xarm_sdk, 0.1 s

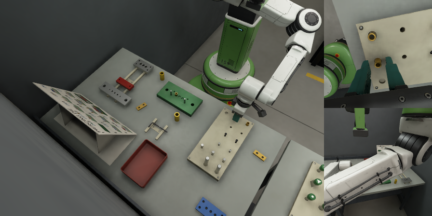R 553 307 53, 0 0 -100, 100 0 0, 32. Base. Camera 1155 396 993, -38 -37 -85, -62 79 -6
arm.set_servo_cartesian([552.6, 306.8, 52.6, -179.8, 0.1, 90.2])
arm.set_gripper_position(288)
base.move(0.0, 0.0, 0.0)

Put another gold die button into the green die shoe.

arm.set_servo_cartesian([551.7, 306.7, 41.6, -179.8, 0.0, 90.3])
base.move(0.3, 0.2, 0.0)
